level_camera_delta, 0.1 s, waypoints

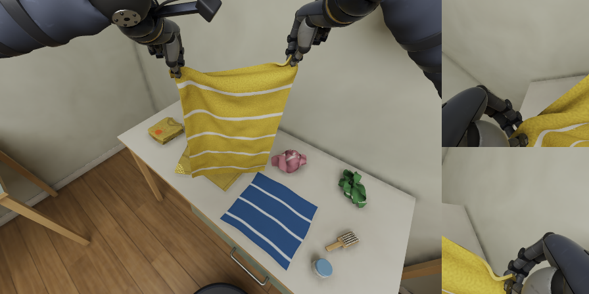R 161 185 417, 0 98 21, 0 -21 98, 0, tips 17 43 123, 23 55 125, 7 53 124, -10 43 56, -22 42 51. L -101 210 416, 0 98 20, 0 20 -98, 1, tips 19 -41 123, 23 -58 126, 5 -55 124, -10 -43 56, -22 -42 51. Base. Head 0 49. Camera 802, 0 75 66, 100 0 0

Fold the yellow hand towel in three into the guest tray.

R500500499499500500500t501521490i498488495m498492495r500500500l500500500 L501499500499500500499t499481491i498514495m500508496r500500501l500500500 B500500599 E502499
